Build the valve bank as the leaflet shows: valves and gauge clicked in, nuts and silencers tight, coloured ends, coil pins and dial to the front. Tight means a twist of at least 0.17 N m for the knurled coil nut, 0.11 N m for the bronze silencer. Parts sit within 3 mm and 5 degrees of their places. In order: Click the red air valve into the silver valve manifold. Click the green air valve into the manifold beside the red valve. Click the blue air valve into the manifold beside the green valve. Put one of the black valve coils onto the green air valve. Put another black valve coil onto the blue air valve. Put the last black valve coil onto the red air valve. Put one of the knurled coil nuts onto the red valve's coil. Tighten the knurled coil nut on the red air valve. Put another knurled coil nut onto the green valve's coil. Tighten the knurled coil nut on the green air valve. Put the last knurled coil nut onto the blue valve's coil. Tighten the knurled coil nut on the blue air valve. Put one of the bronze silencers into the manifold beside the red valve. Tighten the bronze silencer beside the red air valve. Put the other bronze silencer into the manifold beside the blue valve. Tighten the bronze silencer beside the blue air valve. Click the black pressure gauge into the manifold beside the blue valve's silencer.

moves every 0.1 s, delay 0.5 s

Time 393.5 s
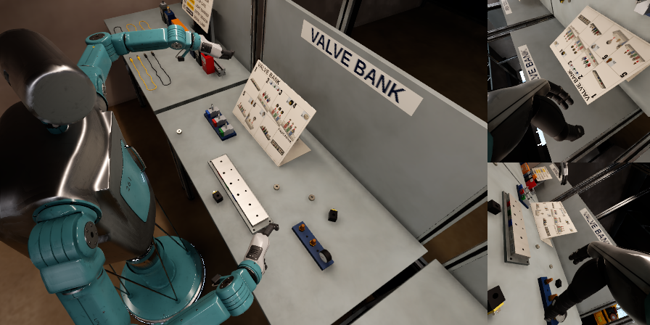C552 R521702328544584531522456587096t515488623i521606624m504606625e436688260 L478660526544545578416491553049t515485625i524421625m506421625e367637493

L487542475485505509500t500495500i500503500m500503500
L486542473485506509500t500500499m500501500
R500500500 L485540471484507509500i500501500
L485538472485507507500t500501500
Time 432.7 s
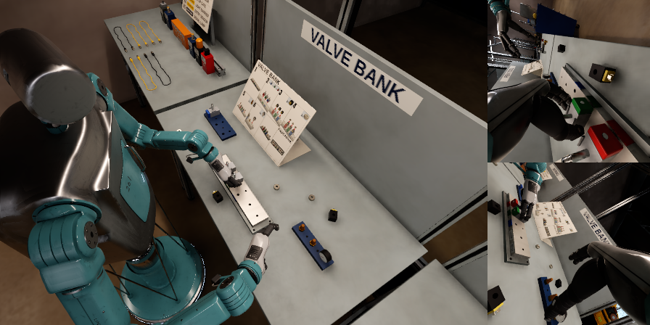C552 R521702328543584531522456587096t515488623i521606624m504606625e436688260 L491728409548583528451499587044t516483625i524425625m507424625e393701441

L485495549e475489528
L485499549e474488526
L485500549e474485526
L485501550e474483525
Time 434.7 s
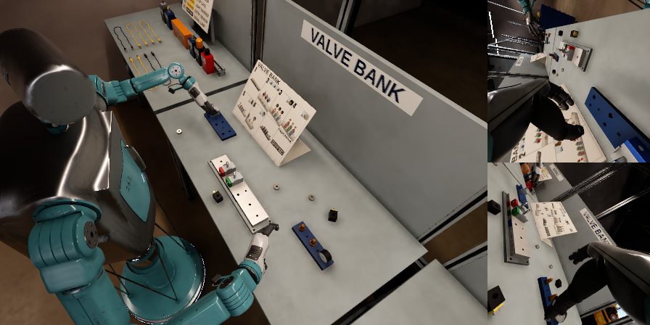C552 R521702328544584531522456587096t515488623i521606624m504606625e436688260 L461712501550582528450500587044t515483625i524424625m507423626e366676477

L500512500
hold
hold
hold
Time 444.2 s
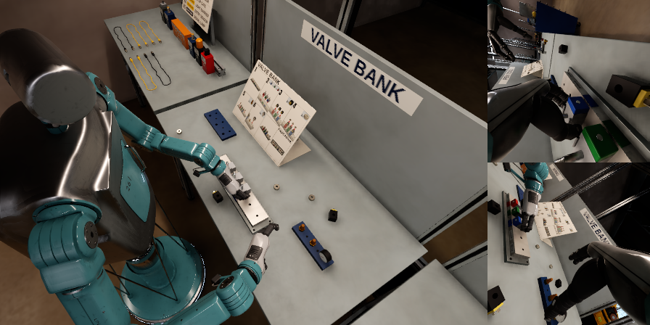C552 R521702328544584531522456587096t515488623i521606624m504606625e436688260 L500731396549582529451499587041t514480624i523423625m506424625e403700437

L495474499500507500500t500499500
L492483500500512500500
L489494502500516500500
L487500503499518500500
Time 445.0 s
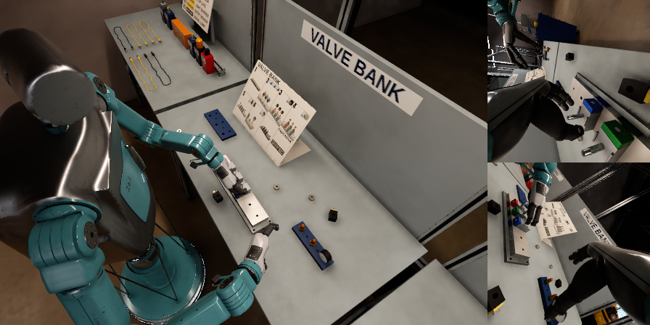C552 R521702328544584531522456587096t515488623i521606624m504606625e436688260 L496720396553582522462499593043t515482625i524424625m506425625e405697445

L488504503500518501500t500499500e501492513
L489503502500518501500i500501500m500501500
L489503502500518500500
L488504502500518500500
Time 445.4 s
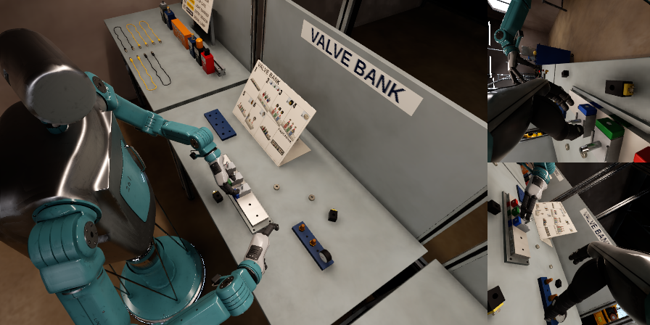C552 R521702328543584531522456587096t515488623i521606624m504606625e436688260 L491721396557582507488500599042t515482625i524424625m506425625e404693455

L488504502499518500500
L489505502500518500500
L489505502500518500500t500499500i500499500
L489504502500518500500i500501500
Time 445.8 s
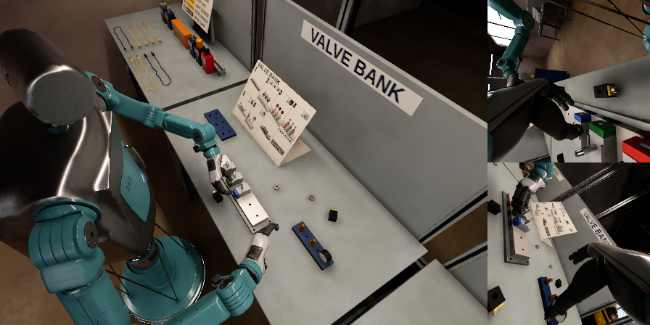C552 R521702328543584531522456587096t515488623i521606624m504606625e436688260 L486723396557582492515500599041t515481625i524425625m506425625e405689460

L489504502500518500500
L490505502500518500500
L490506501500518501500
L491506501500518501500
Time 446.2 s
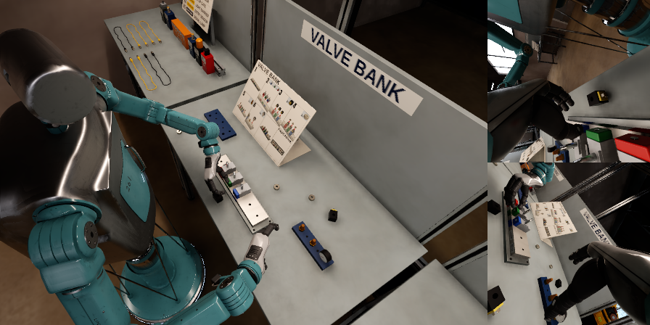C552 R521702328544584531522456587096t515488623i521606624m504606625e436688260 L481724396553582477541499591040t515481625i524425625m506426625e407687463

L493507501500516500500
L496508501500512500500
L498509501501507500500
L500506500501503500500
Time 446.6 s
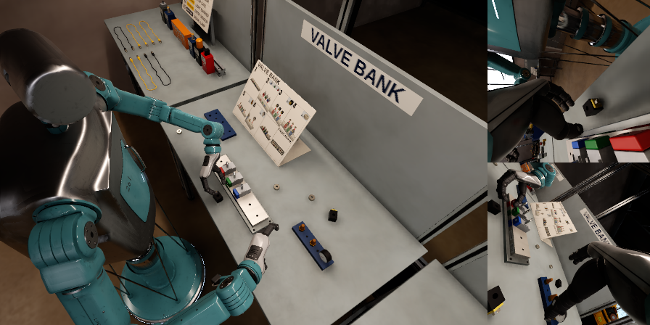C552 R521702328544584531522456587096t515488623i521606624m504606625e436688260 L475727397545581463564500577039t515480625i524426625m506426625e410685462

L501502500500501500500
hold
L500500500
hold
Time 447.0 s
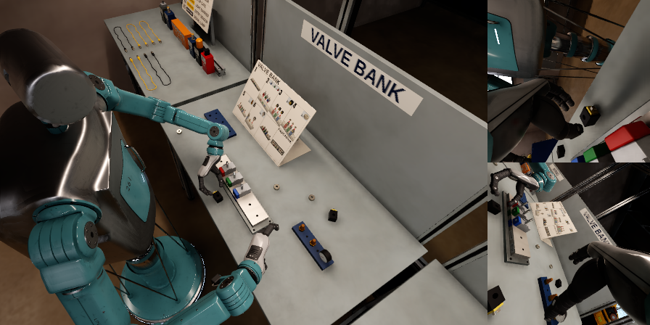C552 R521702328544584531522456587096t515488623i521606624m504606625e436688260 L473729397537581455578500563039t515480625i524426625m506426625e413685461

L500503499
L501506498
L502511496
L502515495501500500500
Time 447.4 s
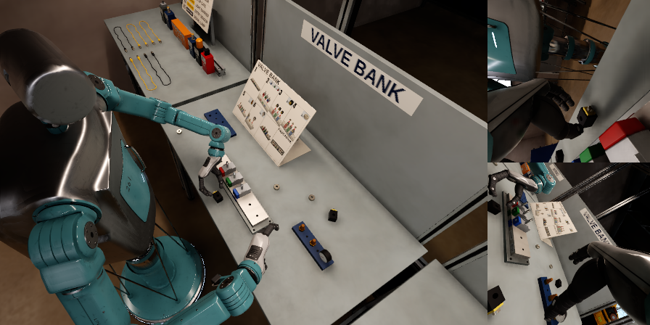C552 R521702328544584531522456587096t515488623i521606624m504606625e436688260 L473731397535582454580500560039t515480625i524426625m506426625e414685460

L502514495
L502511496t500497500i500502500m500503500
L502507497t500495500i500504500m500505500
L501504498t500495500
L501502500t500495500i500504500m500505500
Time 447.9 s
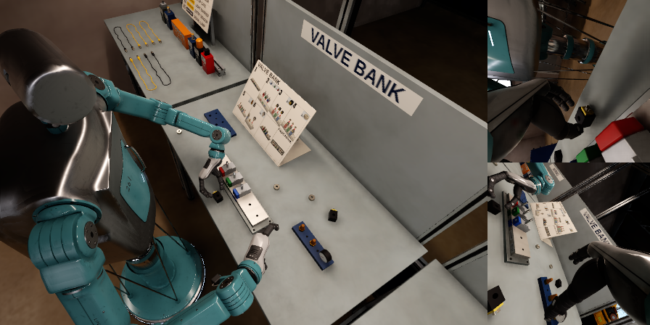C552 R521702328544584531522456587096t515488623i521606624m504606625e436688260 L473733396535582454580500561039t515480625i524426625m506426625e414685459

Lt500495499i500504500m500505500
Lt500495499i500504500m500505500
Lt499500500i500504500m500505500
Li500499500m500501500
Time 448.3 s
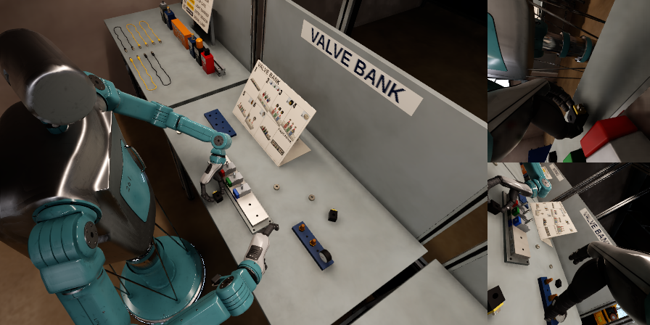C552 R521702328543584531522456587096t515488623i521606624m504606625e436688260 L474738394535582455580500560035t515478625i524428625m506428625e416687456

L500500500t500491498i499503499m500504498
L500499500t502480494i499506498m500507496
L500492500t503475491i499510497m500510495
L500484500500498500500t502478493
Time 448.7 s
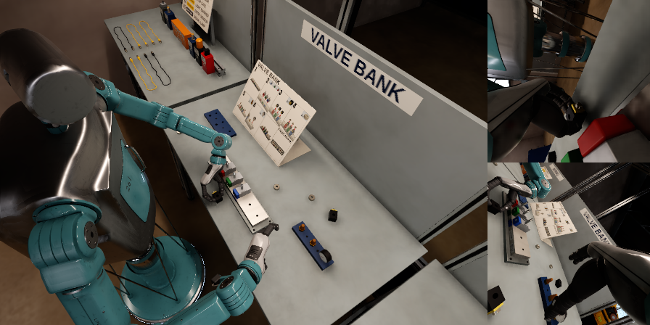C552 R521702328544584531522456587096t515488623i521606624m504606625e436688260 L474739394535582455580499560025t516473624i524433625m506433626e416687456

L500480499500492500500i499511497m499512496
L499478499500486500500
L498478499500483500500i498511497
L498478499499482500500
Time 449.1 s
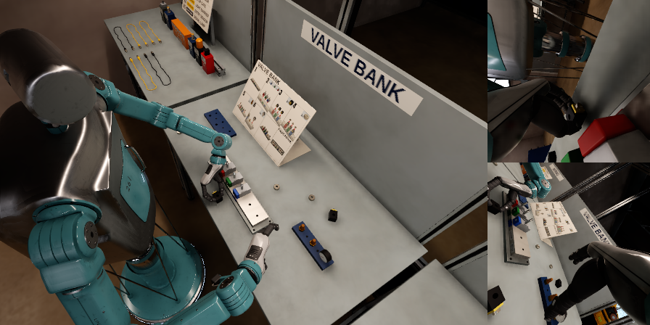C552 R521702328543584531522456587096t515488623i521606624m504606625e436688260 L474739394535582455580499560024t515472624i524433625m506434625e416687456

L499478498499482500500
L499477499500481500500
L499478499500481500500
L500478499499482500500
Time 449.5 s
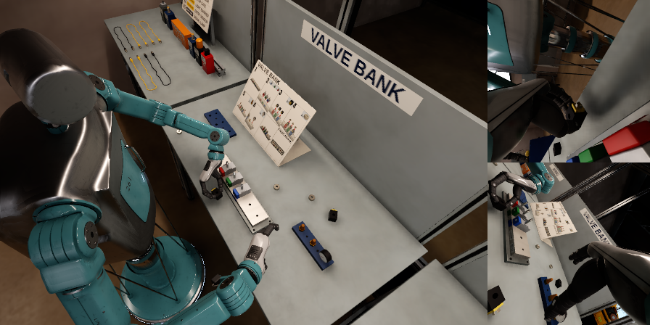C552 R521702328543584531522456587096t515488623i521606624m504606625e436688260 L474730394541582461570499571022t516471624i524434625m506434625e411686461

L502478500499482500500
L503478501500481500500
L505480503500481500500
L508482506500482500500
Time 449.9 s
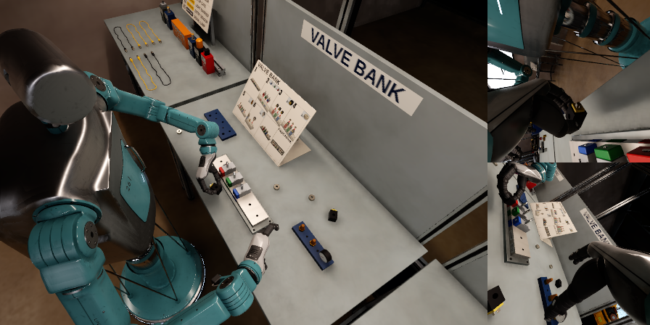C552 R521702328543584531522456587096t515488623i521606624m504606625e436688260 L474720394551582473548499588022t516471624i523434625m506434625e405686465

L511485508500482500500
L514488510500481500500
L515493511499481500500
L516496512500482499500
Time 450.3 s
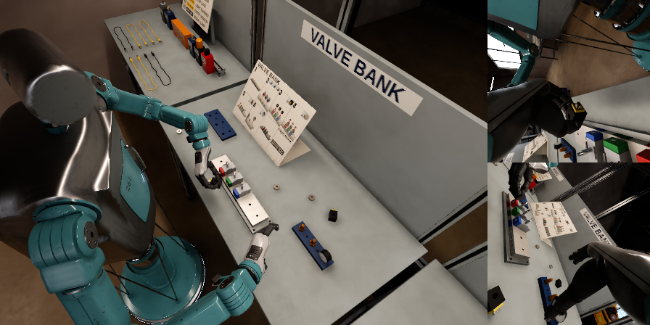C552 R521702328543584531522456587096t515488623i521606624m504606625e436688260 L475712394556582486525499597022t516471624i523434625m506434625e402686466

L517499513500482500500
L517501513500481500500
L517503512500481500500
L515506511501482500500
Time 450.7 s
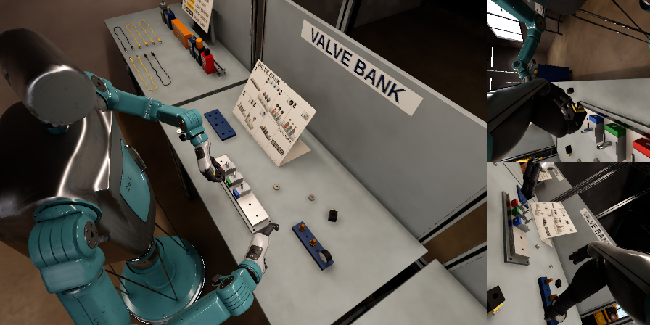C552 R521702328543584531522456587096t515488623i521606624m504606625e436688260 L480705398557582502498499600022t516471624i523434625m506434625e403687465

L510513507501486500500
L504518502500490499500
L501514500500495499500
L500508500
